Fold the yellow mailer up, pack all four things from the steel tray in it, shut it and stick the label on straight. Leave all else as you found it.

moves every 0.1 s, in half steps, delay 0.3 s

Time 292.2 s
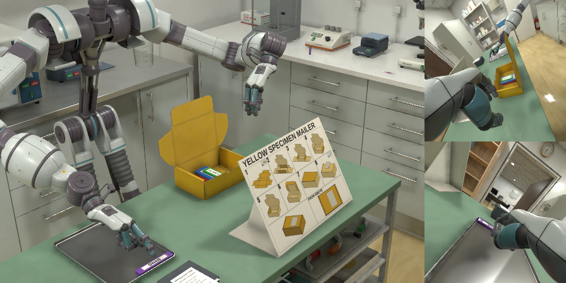C525 R436755602529592472565460436000t545596617i540636649m508550580e308668674 L536707762496600492541509591044t521474653i530410655m506410654e523695888

R503506498
R505510497
R507514496
R506514494
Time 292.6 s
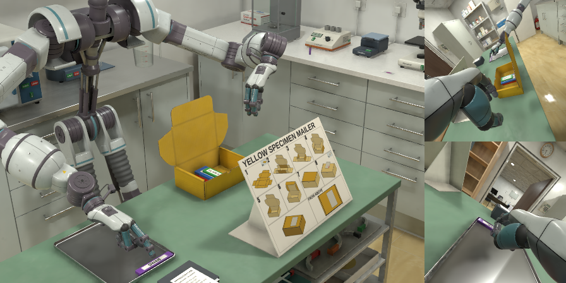C525 R437756602529592472566460436000t545596617i540636649m508550580e308669674 L536707762496600492541509591044t521474653i530410655m506410654e523695888

R504512495
R501510497
R500508500
R498506501
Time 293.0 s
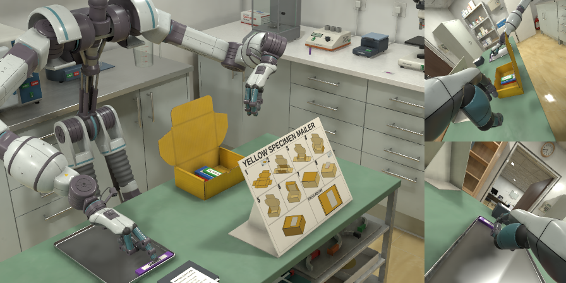C525 R438759601529592472566460436000t545596617i540636649m508550580e310671674 L536707762496600492541509591044t521474653i530410655m506410654e523695888

hold
hold
Ri499498501
R500502500500500500500
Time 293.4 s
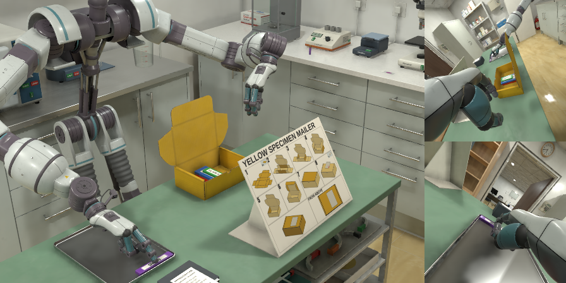C525 R438760601529591472565460436000t545596617i540637649m508550580e310672674 L536707762496600492541509591044t521474653i530410655m506410654e523695888

hold
Ri500498501
hold
R500504500i500498502
R498504501i500497502
R495504503
R488504508
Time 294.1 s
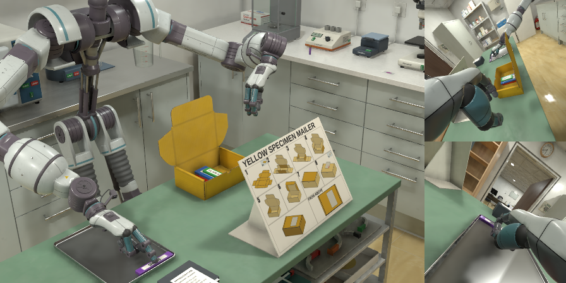C525 R438760601529591471565459436000t545596617i540637649m508550580e310672675 L536707762496600492541509591044t521474653i530410655m506410654e523695888

R483504511
R478502514i499496501
R476502518
R473504521
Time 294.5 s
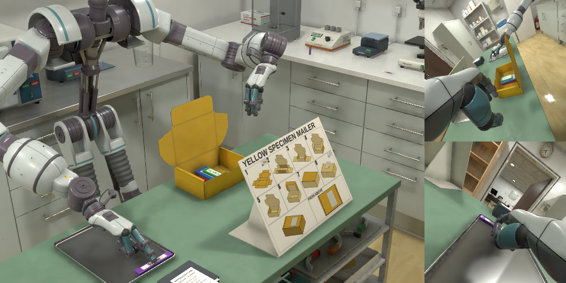C525 R435760603529591471565459436000t545596617i540638650m508550580e307672675 L536707762496600492541509591044t521474653i530410655m506410654e523695888

R474504522i500498500
R474504519i500497501
R478504517i500496501
R480504513
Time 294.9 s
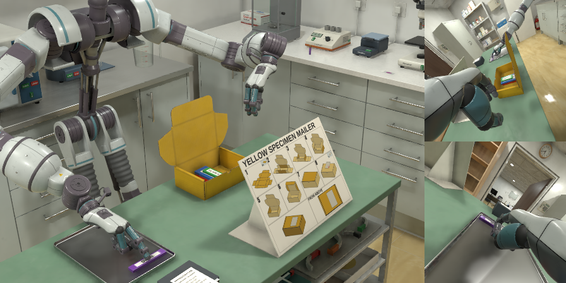C525 R431760606529591471565459436000t545596617i540638649m508550580e302671677 L536707762496600492541509591044t521474653i530410655m506410654e523695888

R486502512i500495501
R493502507
Ri500496502
R498504501i499495502
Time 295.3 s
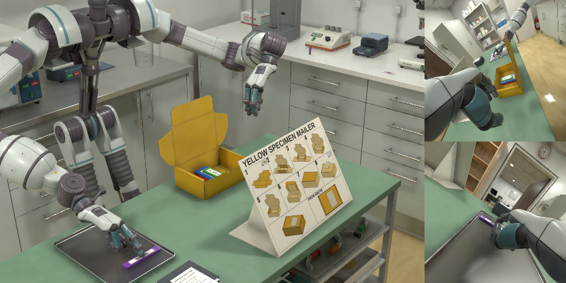C525 R427760609529591471565459436000t545596617i540637649m508550580e298670679 L536707762496600492541509591044t521474653i530410655m506410654e523695888

hold
Ri500496502
R500502500
R500496500502500503500i500496502
R500488500
R500476500503500505500
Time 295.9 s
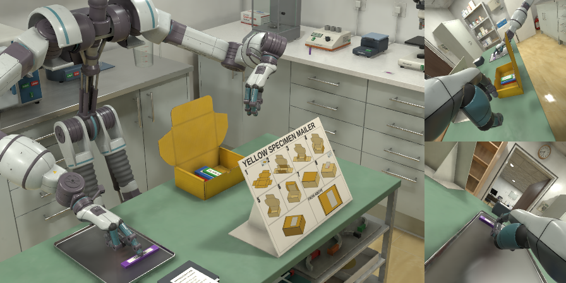C525 R427760609530591471565459436000t545596617i540636650m508550580e298670679 L536707762496600492541509591044t521474653i530410655m506410654e523695888

R500468500506500506500i499499500
R508462494508500509500i500502499
R515468490512500511500i500504498e527456479
R528466481516500516500
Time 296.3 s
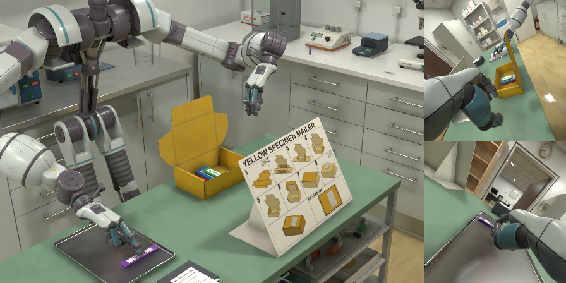C525 R427757609527592473566461436000t545596617i540632651m508550580e297667678 L536707762496600492541509591044t521474653i530410655m506410654e523695888

R537464473517500518500
R546462472518500519500
R546466472519500518500
R546466472519500518500
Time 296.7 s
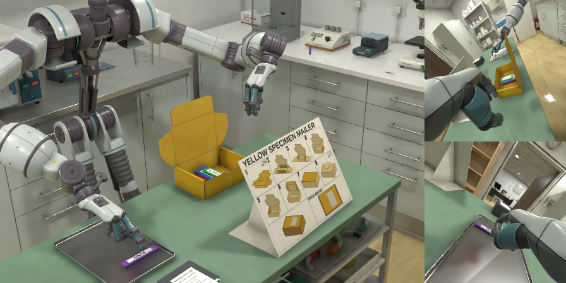C525 R430750607520596481569472433000t545596617i540636649m508550580e305658673 L536707762496600492541508591044t521474653i530410655m506410654e523695888

R543470474517500518500
R533478481514500517500
R522488486512500514500
R512492492507500507500
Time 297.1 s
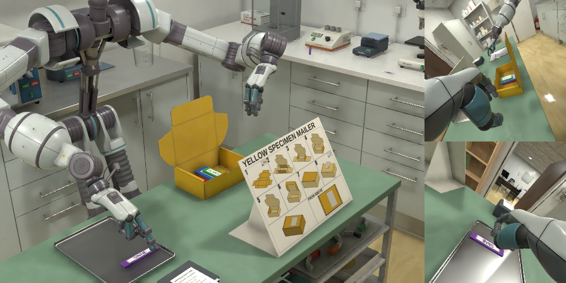C525 R438743601508599493571490431000t545596617i540636649m508550580e320651668 L536707762496600492541508591044t521474653i530410655m506410654e523695888

hold
hold
hold
hold
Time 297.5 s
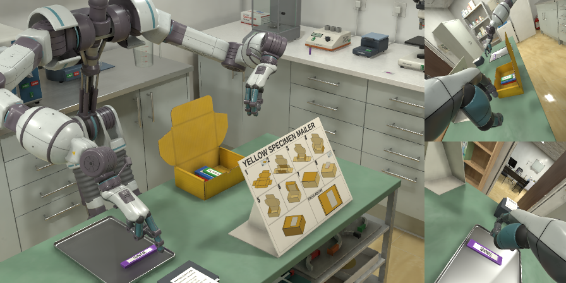C525 R442741599500600500572500430000t545596617i540636649m508550580e326650667 L536707762496600492541508591044t521474653i530410655m506410654e523695888

Rt500498503i499500501
Rt498481520i494498502m500501502
Rt492449535i490496503m501502506
Rt486419533i489494503m501502509
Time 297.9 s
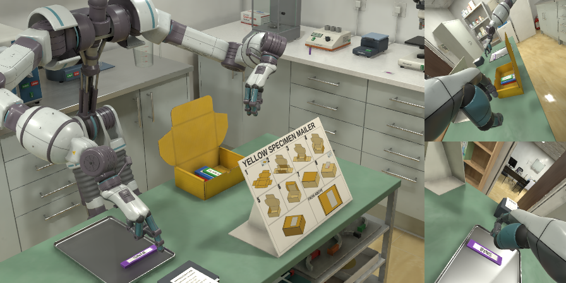C525 R442740599500600500572500430000t545596618i540637649m508550580e326650667 L536707762496600492541509591044t521474653i530410655m506410654e523695888

Rt483424517i488495502
Rt485442500m500502506
Rt490468494m500503504
Rm500502503
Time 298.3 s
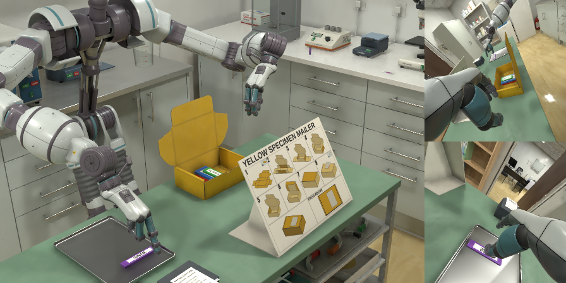C525 R442740599500600500572500430053t531518658i526631653m509552589e326650667 L536707762496600492541509591044t521474653i530410655m506410654e523695888

hold
hold
hold
hold
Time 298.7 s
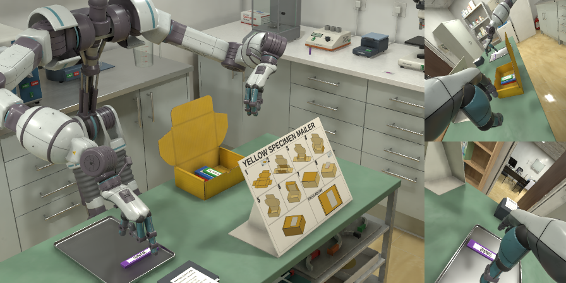C525 R442741599500600500572500430084t521487652i522630653m509554593e326650667 L536707762496600492541509591044t521474653i530410655m506410654e523695888

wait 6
R500502500t500508501i499490502
R500504500t500511501i499487502
R500506500t500512501i500486501
R500508500t500511500i500489500
R500512500500502500500t500511500i500490500
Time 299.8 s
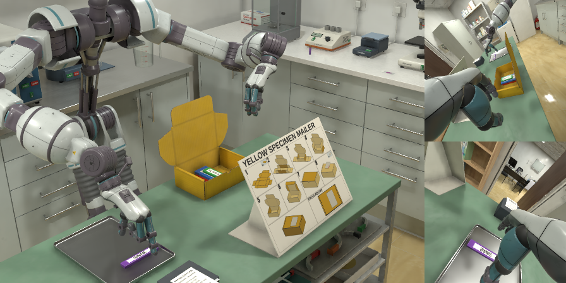C525 R442741599500600500572500430077t521491653i521623654m509554593e326650667 L536707762496600492541509591044t521474653i530410655m506410654e523695888

R498514501t500511500i500490498e504498499
R498514501t500509497i500490492
R500512500t501510491i502490487
R500518500t502511484i503491484
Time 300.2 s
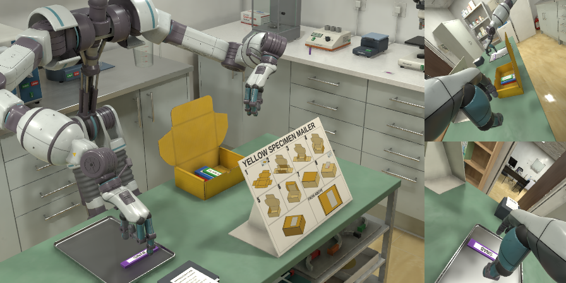C525 R442743600500600500571500430055t521506653i521608654m509554593e327650667 L536707762496600492541509591044t521474653i530410655m506410654e523695888

R499518498t502508485i503491489
R499516498t501507490i502491495
R500516500t500505495i500497499
R500516500i500497500
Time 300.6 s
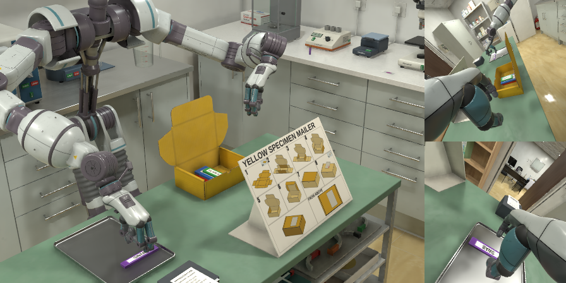C525 R442746600500600500571500430032t523521640i524593638m509554593e328651667 L536707762496600492541509591044t521474653i530410655m506410654e523695888

R500518500i500498500
R500518500t500501500
R498520501t500505500
R498518501t500502500i500498499
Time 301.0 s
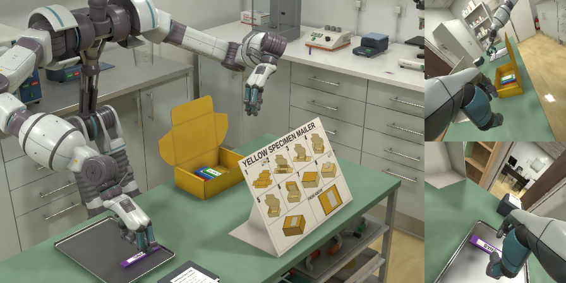C525 R442749599500600500571500430023t524527633i525587635m509554593e328653667 L536707762496600492541509591044t521474653i530410655m506410654e523695888

R500518500t501504499i501495498m500500497
R500516500t500501500i500500501m500500501
R499516498t500501500i500499500m500500501
R500516500i499502501
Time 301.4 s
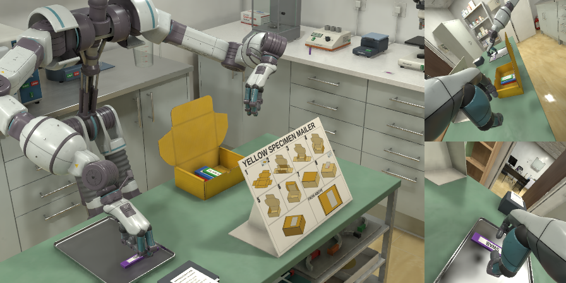C525 R442753600500600500571500430019t524530633i526584635m509554593e329655667 L536707762496600492541509591044t521474653i530410655m506410654e523695888

R502514499
R502510499i500502500
R500506500i500501500
R500504500
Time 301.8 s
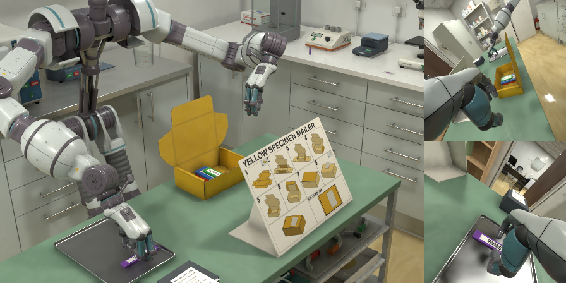C525 R442756599500600500571500430017t524532633i526583635m509554593e330656667 L536707762496600492541509591044t521474653i530410655m506410654e523695888

hold
hold
Rt500503500i500497500
Rt500504500i500495500
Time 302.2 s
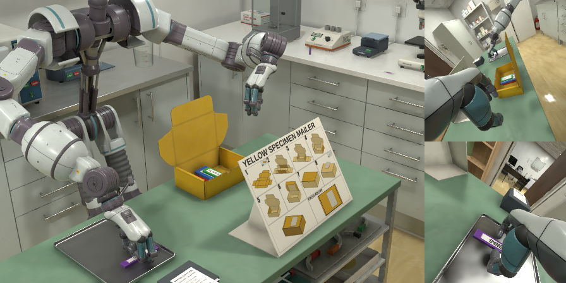C525 R442757599500600500571500430018t524532633i526585635m509554593e331656667 L536707762496600492541509591044t521474653i530410655m506410654e523695888

Rt500504500
Rt500503500i500496500
Ri500496500
Rt500502500i500496501
Rt500499500i500500501
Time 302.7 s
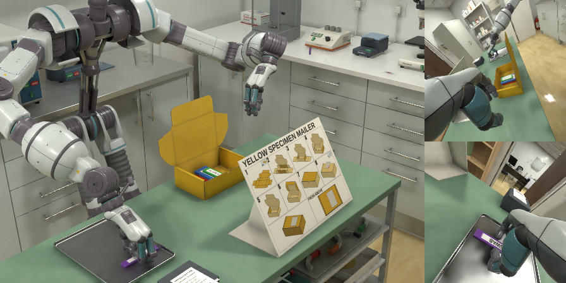C525 R442757599500600500571500430012t524535633i526580635m509554593e331657667 L536707762496600492541509591044t521474653i530410655m506410654e523695888

Rt500501499i500499499m500500497
Rm500499496
R500502500t501504499i501497499m500499496
Rm500500496
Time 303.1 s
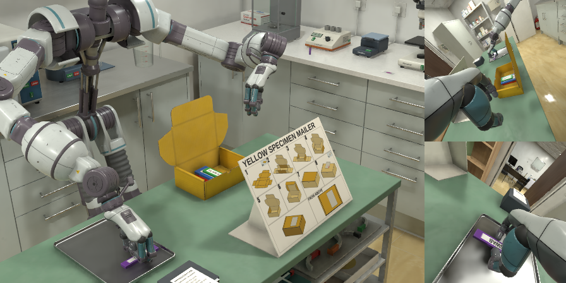C525 R442757599500600500571500430010t524535633i526578635m509554593e330657667 L536707762496600492541509591044t521474653i530410655m506410654e523695888

Rm500500496
Rm500500496
Ri500497499m500500496
Rm500500497
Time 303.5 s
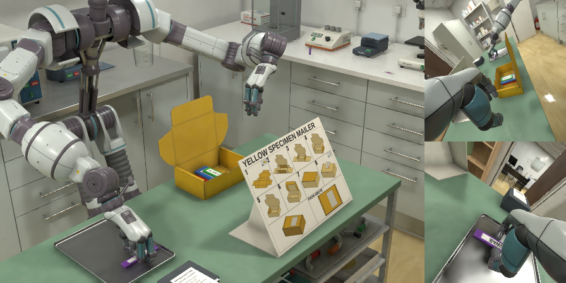C525 R442757599500600500571500430009t524537633i527577635m509554587e330657667 L536707762496600492541509591044t521474653i530410655m506410654e523695888

Rm500501497
hold
hold
R500494500e501490497
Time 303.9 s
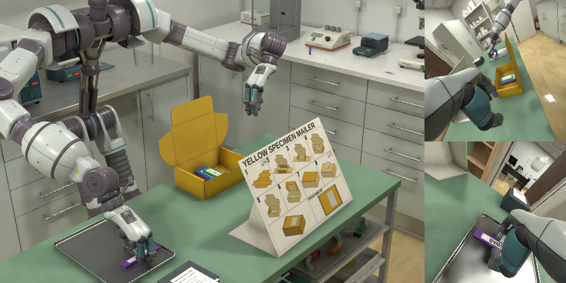C525 R442757599500600500571500430009t524537633i526577635m509554582e331657667 L536707762496600492541509591044t521474653i530410655m506410654e523695888

R500486500
R500480500
R500478500
R500478500
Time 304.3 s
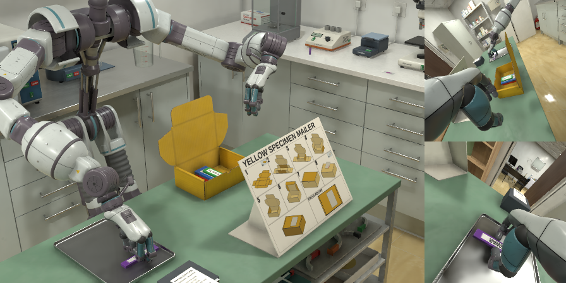C525 R442756599500600500571500430009t524537633i526577635m509555581e330655667 L536707762496600492541509591044t521474653i530410655m506410654e523696888

R500480500
R502480499
R500482500
R500488500
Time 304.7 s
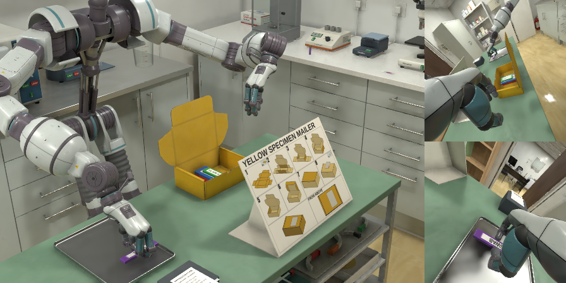C525 R442751599500600500571500430009t524537633i526577635m509555581e329654667 L536707762496600492541509591044t521474653i530410655m506410654e523696888

hold
hold
hold
R501494502500498500500
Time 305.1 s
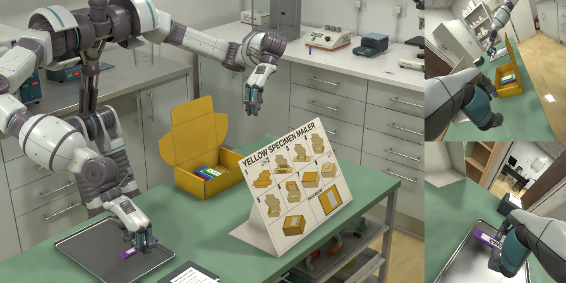C525 R442749599500600500571500430009t524537633i526577635m509555581e328653667 L536707762496600492541509591044t521474653i530410655m506410654e523696888

R502486506500496500500
R504474509500492500500
R504468514500490500500
R506466516500490500500
R508468519501490502500
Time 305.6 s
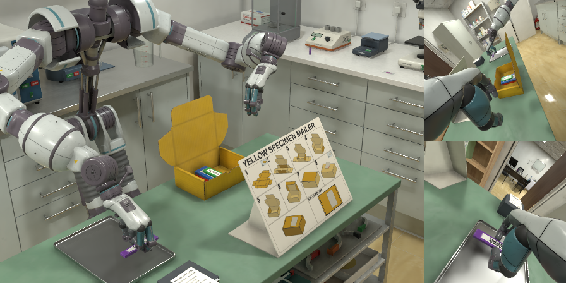C525 R442747600500600500573500432009t524537633i526577635m509555581e327652667 L536707762496600492541509591044t521474653i530410655m506410654e523696888

R510470522501484502500e493484500
R512470528502476499500e493484500
R513472534502470499500
R517472539502468499500
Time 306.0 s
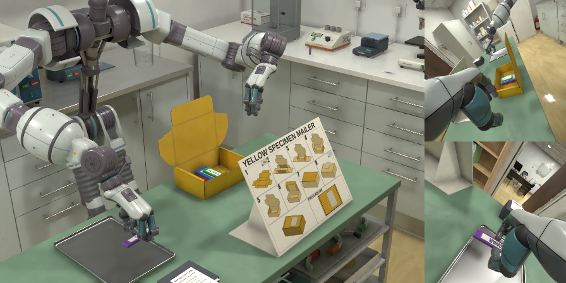C525 R444739605499600499580500440009t524537633i526577635m509555581e325649667 L536707762496600492541509591044t521474653i530410655m506410654e523696888

R519474547500468500500
R523474552500466500500
R526474557501464502500
R526478557503464501500
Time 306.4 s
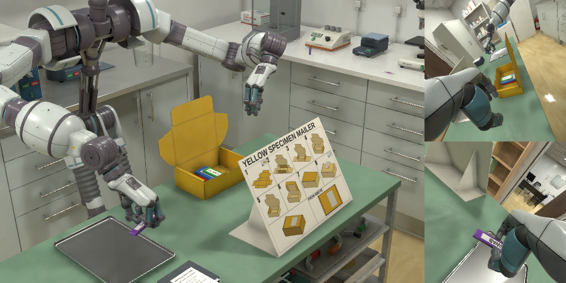C525 R447735612500600499590500456009t524537633i526577635m509555581e324648667 L536707762496600492541509591044t521474653i530410655m506410654e523696888

R527484559503466501500e511500498
R526488557502466499500e513500498
R526492560503466501500e515502497
R526492560503468501500e516506499
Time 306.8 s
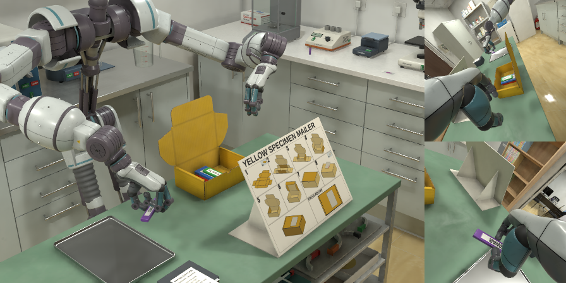C525 R452730623500600499598500480009t524537633i526577635m509555581e324648667 L536707762496600492541509591044t521474653i530410655m506410654e523696888

R526498564503470501500e519508497
R531492564502470499500
R531496568503470501500
R532498570503468501500
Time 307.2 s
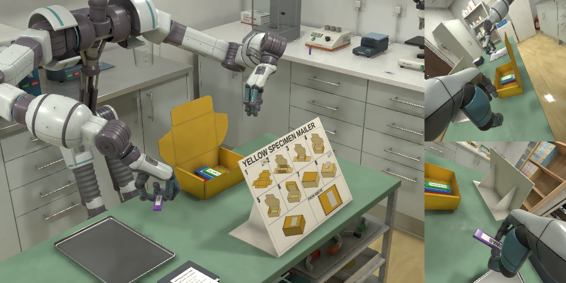C525 R457728636500600500600500502009t524537633i526577635m509555581e327648667 L536707762496600492541509591044t521474653i530410655m506410654e523695888

R534494569503470501500
R533496572503470501500e534502497
R532498570501470502500e537500497
R534496569500470500500e538502499
